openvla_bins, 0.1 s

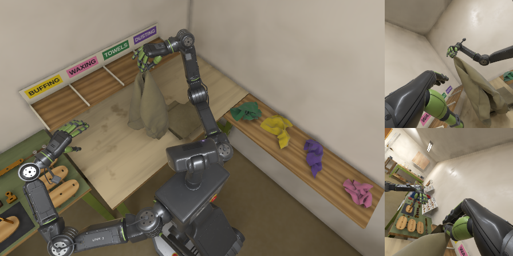R -211 -254 998, -61 63 48, -67 -8 -74, 0, tips 15 39 124, 22 50 126, 5 50 127, -12 47 122, -28 86 110. L -464 40 979, 36 -18 91, -40 86 33, 96, tips 15 12 123, 21 -106 124, 4 -106 125, -13 -107 122, -28 -104 102. Base. Camera 1318, 7 -54 -84

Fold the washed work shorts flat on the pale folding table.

128 128 128 128 128 128 0 128 128 128 128 128 128 128 128 128 128 128 128 128 128 128 128 128 128 128 128 128 255 128 128 128 128 128 128 128 128 128 128 128 128 128 128 128 128 128 128
